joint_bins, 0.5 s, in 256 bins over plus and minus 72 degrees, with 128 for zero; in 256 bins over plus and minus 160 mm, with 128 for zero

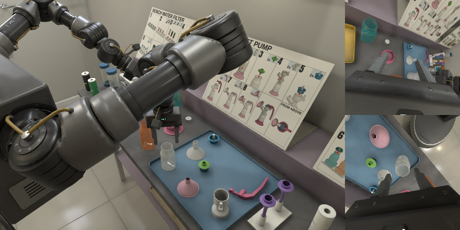R joints 111 22 -118 124 -63 5 144, 431 -165 135, 0 0 -100, -70 71 0, 61. L joints 111 28 -124 114 -17 -15 -26, 575 36 222, 43 -63 -65, -40 -78 49, 75. Torso joints 771. Base. Camera -8 -644 710, 57 57 -59, 68 -74 -6

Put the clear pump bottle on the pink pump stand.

128 128 128 128 128 128 128 141 120 130 129 128 138 122 84 174 128 128 128 128
